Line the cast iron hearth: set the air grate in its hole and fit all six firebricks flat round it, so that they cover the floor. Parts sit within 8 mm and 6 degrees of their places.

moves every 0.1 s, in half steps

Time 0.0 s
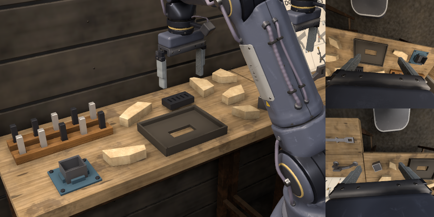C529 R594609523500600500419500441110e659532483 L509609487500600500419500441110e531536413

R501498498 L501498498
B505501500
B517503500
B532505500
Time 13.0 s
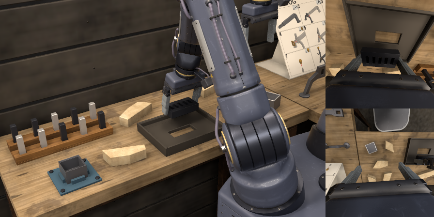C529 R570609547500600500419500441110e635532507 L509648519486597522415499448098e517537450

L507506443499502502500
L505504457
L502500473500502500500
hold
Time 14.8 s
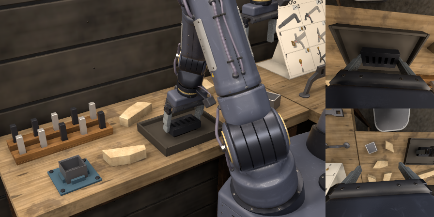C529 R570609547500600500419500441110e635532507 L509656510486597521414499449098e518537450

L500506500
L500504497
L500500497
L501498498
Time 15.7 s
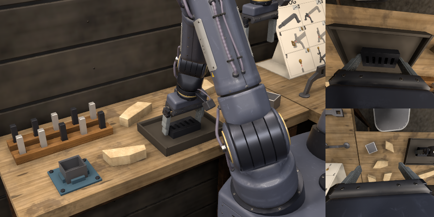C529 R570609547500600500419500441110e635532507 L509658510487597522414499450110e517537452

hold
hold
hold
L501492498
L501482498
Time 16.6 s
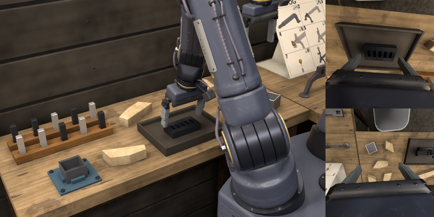C529 R570609547500600500419500441110e635532507 L509650510487597522414499449110e517535446

L497472500500496500500
L495480503501492498500
L490490505501488496500
L488496505500482494500
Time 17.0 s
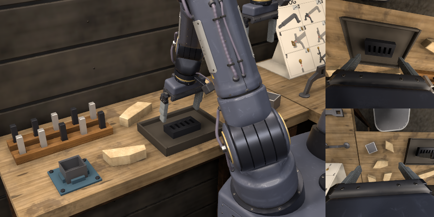C529 R570609547500600500419500441110e635532507 L507647511487597521418501443110e516534443

L485500511501476493500
L483500514501470493496
L480498514499466492500
L479498516501464490491
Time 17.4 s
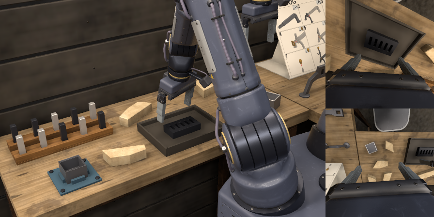C529 R570609547500600500419500441110e635532507 L503647514489598518434506426110e516536446

L476500516501464490500
L476500516501464493486
L479498516501464493500
L481498516499464492493
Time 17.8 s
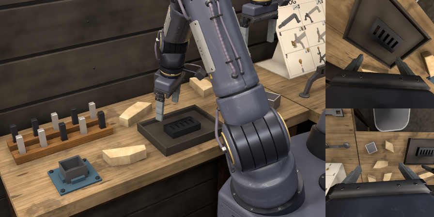C529 R570609547500600500419500441110e635532507 L498647518490598515457510410090e515538450

L477498517499464492500
L476500516499464492494
L477498515501464493500
L477498517500464494493
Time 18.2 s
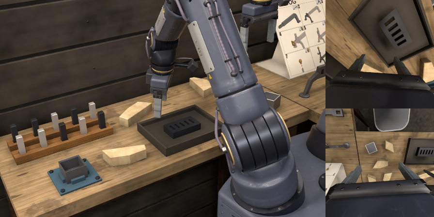C529 R570609547500600500419500441110e635532507 L493647522493599512484511402077e514540455

L479498516498464493500
L479500516498464493495
L477498515500462494500
L477498515500462494495
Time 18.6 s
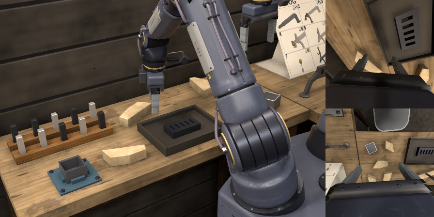C529 R570609547500600500419500441110e635532507 L488647526495599509513510401066e514543460

L479500516500464494500
L477502515498464496497
L477500515498464496500
L476500516497462495500
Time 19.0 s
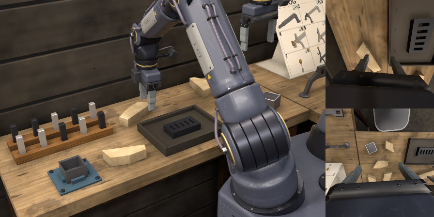C529 R570609547500600500419500441110e635532507 L483647530496600506540507409063e513546465

L476504516497462495500
L479506516498464496500
L479506516497464497500
L480506517497464497503
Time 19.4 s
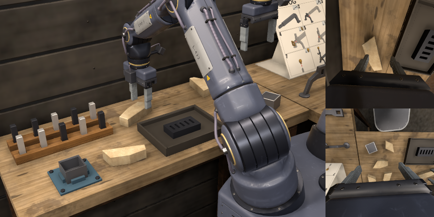C529 R570609547500600500419500441110e635532507 L478649534498600503564503424063e513551471

L481506516497466497500
L481506513497470497500
L484506510498476499500
L486506507498480499496
